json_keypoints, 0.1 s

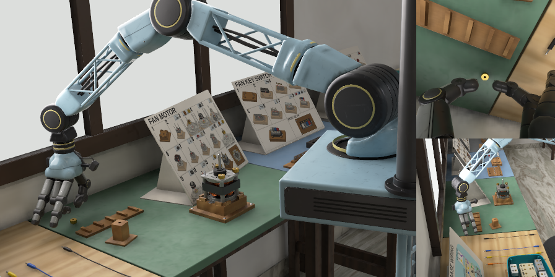R 897 -44 848, -1 0 -100, -2 100 0, 26, tips 0 -26 158, 30 124 157, 0 24 160, -30 124 157. Base. Camera -184 1257 1524, 42 -86 -29, -90 -42 -6
{"arm": {"points": [898.8, -43.7, 968.1, 898.0, -66.8, 848.1, 896.9, -20.4, 848.2], "thumb": [0.0, -26.0, 158.0], "index": [30.3, 124.5, 157.0], "middle": [0.0, 23.6, 160.4], "ring": [-30.3, 124.4, 157.3]}, "base": [0.0, 0.0, 0.000]}

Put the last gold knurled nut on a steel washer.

{"arm": {"points": [901.5, -43.6, 955.9, 902.3, -66.7, 835.9, 901.1, -20.5, 835.9], "thumb": [0.0, -26.4, 158.1], "index": [30.3, 124.2, 157.5], "middle": [0.0, 22.9, 160.4], "ring": [-30.3, 124.5, 157.5]}, "base": [0.1, 0.0, 0.000]}
